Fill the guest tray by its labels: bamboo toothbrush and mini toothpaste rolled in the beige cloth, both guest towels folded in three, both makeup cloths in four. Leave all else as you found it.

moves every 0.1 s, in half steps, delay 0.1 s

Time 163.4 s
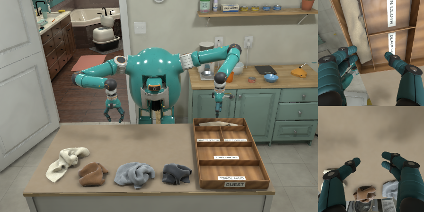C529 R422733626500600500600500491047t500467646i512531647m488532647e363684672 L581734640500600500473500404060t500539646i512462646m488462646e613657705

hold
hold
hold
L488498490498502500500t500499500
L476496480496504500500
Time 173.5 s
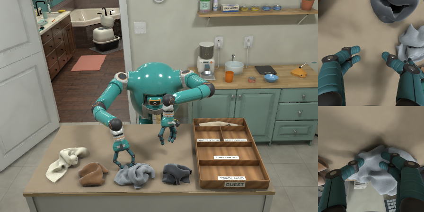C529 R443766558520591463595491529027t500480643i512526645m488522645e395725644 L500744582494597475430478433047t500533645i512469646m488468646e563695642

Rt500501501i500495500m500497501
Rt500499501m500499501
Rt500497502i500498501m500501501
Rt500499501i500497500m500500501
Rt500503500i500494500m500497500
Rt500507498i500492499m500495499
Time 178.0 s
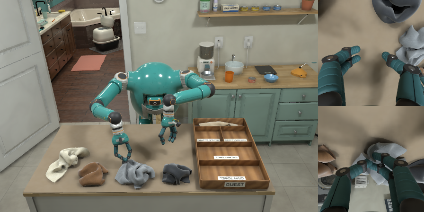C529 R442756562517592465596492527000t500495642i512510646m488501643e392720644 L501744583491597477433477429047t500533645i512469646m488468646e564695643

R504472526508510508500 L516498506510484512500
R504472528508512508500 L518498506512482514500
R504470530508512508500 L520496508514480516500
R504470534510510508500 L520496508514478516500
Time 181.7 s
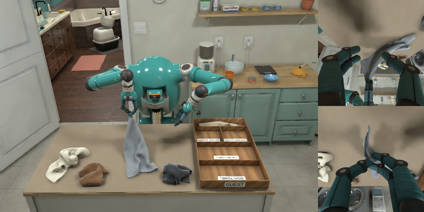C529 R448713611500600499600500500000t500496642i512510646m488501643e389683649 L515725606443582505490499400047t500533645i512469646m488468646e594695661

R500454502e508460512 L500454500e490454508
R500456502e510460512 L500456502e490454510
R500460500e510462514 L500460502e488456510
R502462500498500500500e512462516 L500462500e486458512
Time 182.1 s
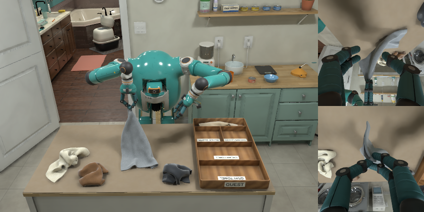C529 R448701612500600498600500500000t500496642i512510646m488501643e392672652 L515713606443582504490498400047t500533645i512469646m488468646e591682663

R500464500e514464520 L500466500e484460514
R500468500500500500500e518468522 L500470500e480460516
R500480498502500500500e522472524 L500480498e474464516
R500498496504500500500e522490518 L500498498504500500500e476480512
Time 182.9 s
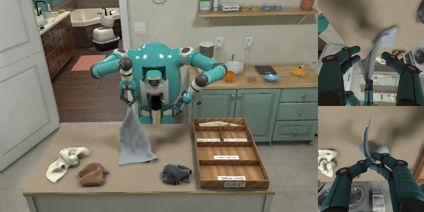C529 R448697611500600501600500500000t500496642i512510646m488501643e397666658 L515709606443582506490500400047t500533645i512469646m488468646e584674667

hold
hold
hold
hold
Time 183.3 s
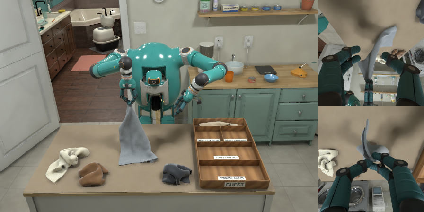C529 R448696611500600500600500500000t500496642i512510646m488501643e397666658 L515708606443582506490500400047t500533645i512469646m488468646e584674667

hold
hold
R500498500
hold
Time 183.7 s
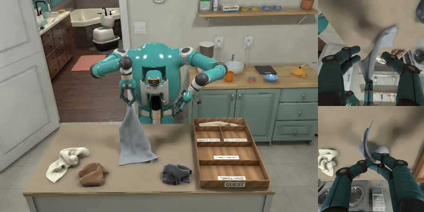C529 R448696611500600500600500500000t500496642i512510646m488501643e397666658 L515708606443582505490500400047t500533645i512469646m488468646e585674667

hold
hold
hold
hold
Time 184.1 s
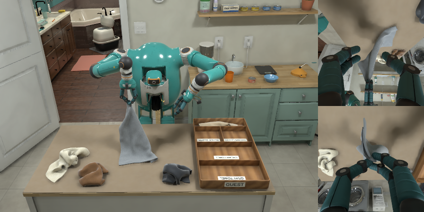C529 R448696611500600500600500500000t500496642i512510646m488501643e397666658 L515708606443582505490500400047t500533645i512469646m488468646e585674667

hold
hold
hold
hold
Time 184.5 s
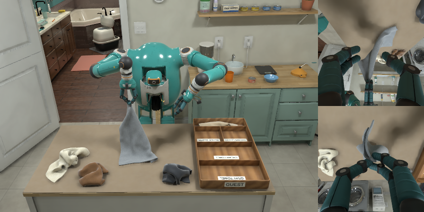C529 R448696611500600500600500500000t500496642i512510646m488501643e397666658 L515708606443582505490500400047t500533645i512469646m488468646e585674667

hold
hold
hold
hold
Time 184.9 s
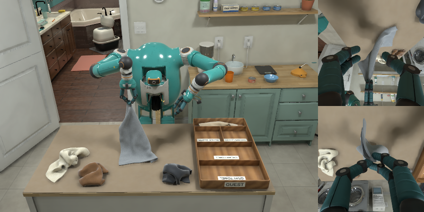C529 R448696611500600500600500500000t500496642i512510646m488501643e397666658 L515708606443582505490500400047t500533645i512469646m488468646e585674667

hold
hold
hold
hold
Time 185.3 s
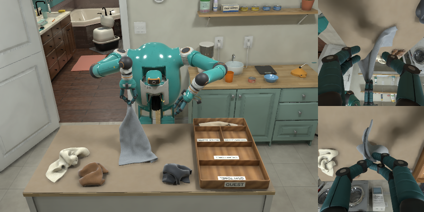C529 R448696611500600500600500500000t500496642i512510646m488501643e397666658 L515708606443582505490500400047t500533645i512469646m488468646e585674667

hold
hold
hold
hold
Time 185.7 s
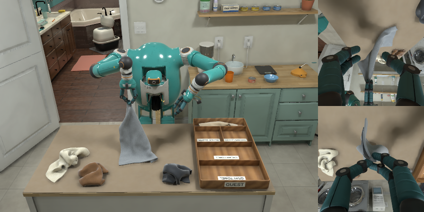C529 R448696611500600500600500500000t500496642i512510646m488501643e397666658 L515708606443582505490500400047t500533645i512469646m488468646e585674667

hold
hold
hold
hold
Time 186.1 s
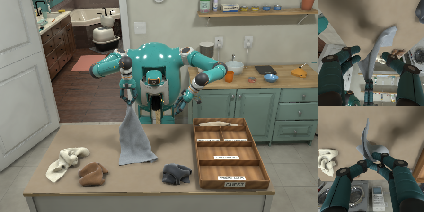C529 R448696611500600500600500500000t500496642i512510646m488501643e397666658 L515708606443582505490500400047t500533645i512469646m488468646e585674667

hold
hold
hold
hold
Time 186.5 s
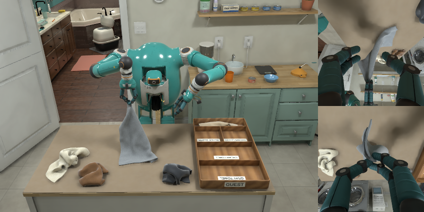C529 R448696611500600500600500500000t500496642i512510646m488501643e397666658 L515708606443582505490500400047t500533645i512469646m488468646e585674667

hold
hold
hold
hold
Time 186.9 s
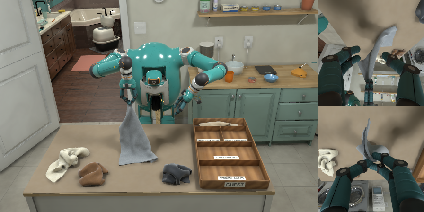C529 R448696611500600500600500500000t500496642i512510646m488501643e397666658 L515708606443582505490500400047t500533645i512469646m488468646e585674667

hold
hold
hold
R498500500500506500500 Lt500499500
R498498500500512500500e496488502 L496500502
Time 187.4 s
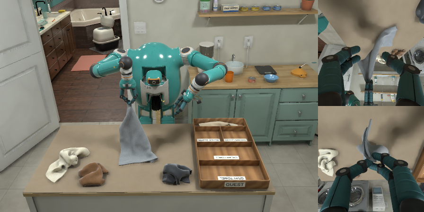C529 R448696611500600500600500499000t500496642i512510646m488501643e397666658 L515708606443582505490500400047t500533645i512469646m488468646e585674667

R498498500500516500500e494478504 L494498502502500502500
R498498500500518500500e492476504 L494498500
R498500500500520500500e492476506 L494498500500500502500
R498498500500522500500e492476506 L494500500
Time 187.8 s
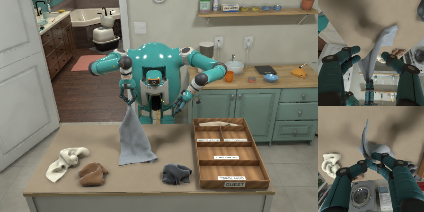C529 R448696611499600500599501486000t500496642i512509646m488501643e396662659 L514708606442581506490501400046t500532645i512469646m488468646e584674666

R498494502500524500500e492474508 L492496500500500502500t500496500i500503500m500503500
R496500502500526500500e494476506 L492500502500500504500t500500501i500500501m500500501
R496498500500528498500e494474508 L492498502i500501500m500501500
R496498500500530498500e494476508 L490498502500500504500t500501500
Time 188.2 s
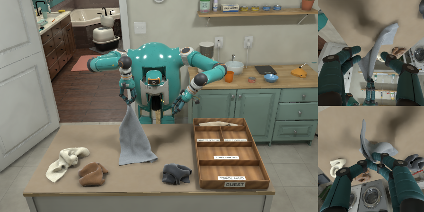C529 R447695611499600500595501468000t500496642i512509646m488501643e394657660 L512707606440580506490500400044t500531646i512470647m488469647e584674666

R496498500500532500500 L488500502
R496498500500532500500t500516491 L490500502502500504500
R496498500500532500500 L490498502500500504500
R496498502500534500500 L490498502500498504500t500499500i500501500
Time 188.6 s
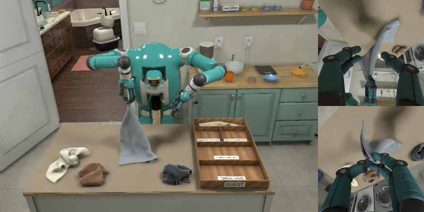C529 R446695611500600500584500446000t500496642i512509646m488501643e394654661 L510707607438578506490500400044t500531645i512470647m488470646e584675666

R496498502500534500500 L490498502500500504500i500501500m500501500
R496498500500534500500 L490498500500500504500i500501500
R496498500500534500500 L490498500500500504500i500499500
R496496500500534500500e496490504 L490498502500500504500i500501500
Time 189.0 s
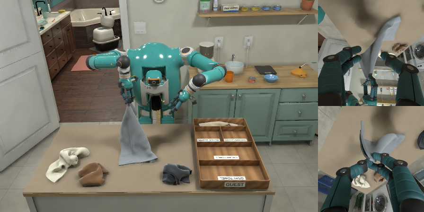C529 R445695612500600500567500426000t500496642i512509645m488501643e393654662 L507707607436576506491500400042t500530645i512471647m488470646e583676666

R496496500500532500500 L488498502i500500501
R496498502500532500500 L488498500500500504500i500501500
R494498502500532500500 L490498500500500504500
R496498500500530500500 L492500500
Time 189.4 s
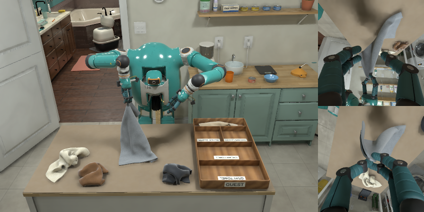C529 R444694612500600500546500411000t500496642i512509645m488501643e392652662 L505706607434575506491500400042t500530645i512471647m488471646e583677666

R498498500500530500500m500490495 L490498502500500504500t500499500m500501500
R496498502500530500500 L490498502
R496498502500526500500 L492500502502500504500
R496498500500524500500 L492498502i500501500
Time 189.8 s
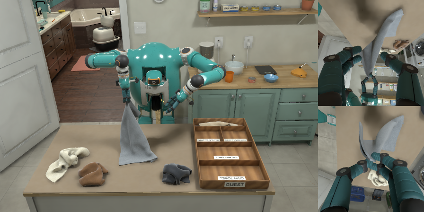C529 R443694612500600500525500403000t500496642i512508645m488501643e391652663 L503706607432573506491500400041t500530645i512472647m488471646e582677665

R498500500500524500500t500516491 L492500500500500502500i500501500
R498500500500522500500 L492498500i500501500
R498498500500518500500 L494498502500500502500i500499500
R498498500500516500500 L496498502i500499500
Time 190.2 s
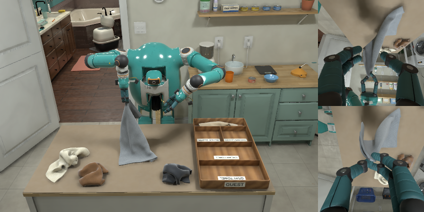C529 R443693612500600500507500400000t500497642i512508645m488501643e391652663 L501705608431572507491500400040t500529645i512473647m488471646e582678665

R498498500500512500500 L498500500500500502500
R498500500500510500500 L498500500
L498502500
R500500500
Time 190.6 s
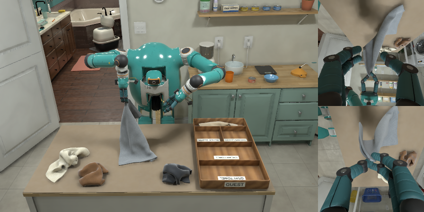C529 R443693612500600500499500400000t500497642i512508645m488501643e391652663 L500705608430571507491500400041t500529645i512472647m488471646e582678665

hold
Ri500483492
L498500500i500501500
L488502504500498502500t500499500m500501500
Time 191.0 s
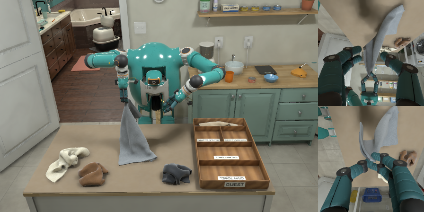C529 R443693612500600500499500400000t500497642i512508645m488501643e391652663 L500706608430571507491500400041t500529645i512472647m488471646e582678665

L478504508m500500501
L470506512500500504500t500496499i500503499m500503499
L464506516500500504500t500499500i500501500m500502500
L460508518502498504500t500497499i500502499m500503499
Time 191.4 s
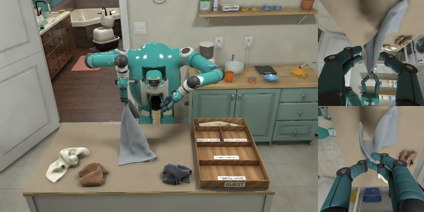C529 R443693612500600500499500400000t500497642i512508645m488501643e391652663 L494707610428569506491500400036t500527645i512474646m488473646e581680665

L454508518500498504500t500501500i500499500m500499500
L450510518500498506500t500497500i500502500m500502500
L450512520500498506500t500501501i500499501m500499501
L450512520500498504500t500498500i500502500m500502500
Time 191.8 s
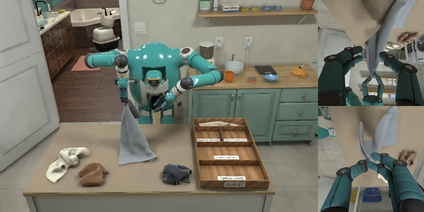C529 R443693612500600500499500400000t500497642i512508645m488501643e391652663 L483709614426567505493500400034t500526645i512474646m488474646e579683664

L452512516500498504500t500501500i500500501m500501500
L454512514m500501500
L458512512500498502500t500499500i500501500
L462512508t500500501i500500499
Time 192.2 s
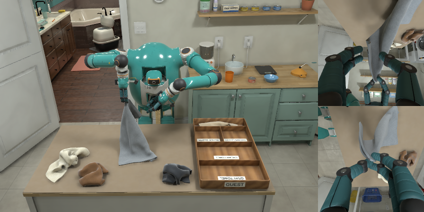C529 R443693612500600500499500400000t500497642i512508645m488501643e391652663 L474711617424565504494500400035t500526645i512474647m488475646e576684662

L468514504500500502500
L470516502
L472520502
L472522502
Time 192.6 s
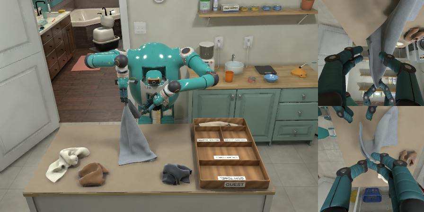C529 R443693612500600500499500400000t500497642i512508645m488501643e391652663 L467715618424564504494500400035t500526646i512475646m488475647e571686661

L476522500t500500499
L478522502
L480520502i500500501
L484516500
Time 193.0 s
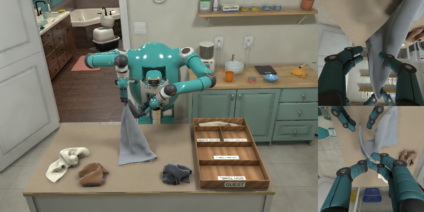C529 R443693612500600500499500400000t500497642i512508645m488501643e391652663 L461719619424564504494500400034t500526645i512474646m488475647e567688660

L490512500
hold
L498502500
hold
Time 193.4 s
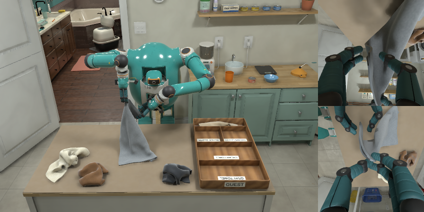C529 R443693612500600500499500400000t500497642i512508645m488501643e391652663 L460722619424564504494500400035t500526645i512474647m488475647e565690659

hold
Lt500497500i500505500m500504500
Li500503499m500503499
Lt500489497i500509497m500508498
Lt500499500i500502500m500501500
Lt500493498i500507499m500506499
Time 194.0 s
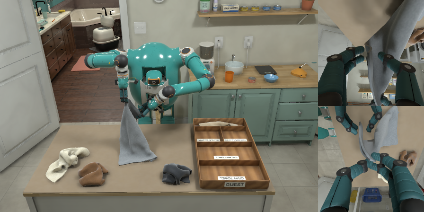C529 R443693612500600500499500400000t500497642i512508645m488501643e391652663 L459722619424564504494500400027t500522645i512479646m488478646e565690659

Lt500503501i500498501m500498501
Lt500496500i500502500m500503500
Lt500501502i500501501m500501501
L498498500t500497499i500503499m500503499
Lt500488496i500511497m500510497
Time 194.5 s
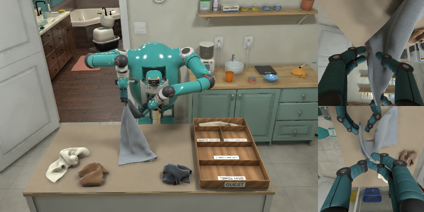C529 R443693612500600500499500400000t500497642i512508645m488501643e391652663 L459721619424564504494500400019t500518644i512482646m488482646e565690659

L500500500t500498500i500501500m500501500
Lt500494498i500505499m500505499
Lt500502502i500499501m500499501
Lt500492497i500507498m500507498
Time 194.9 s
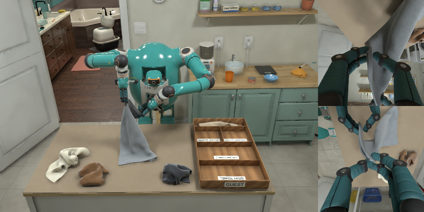C529 R443693612500600500499500400000t500497642i512508645m488501643e391652663 L459721619424564504494500400008t500512643i512487645m488487645e565690659

Lt500504502i500498501m500498501
Lt500495498i500505499m500505499
Lt500488495i500510497m500510497
L500498500t500481491i500515494m500515494
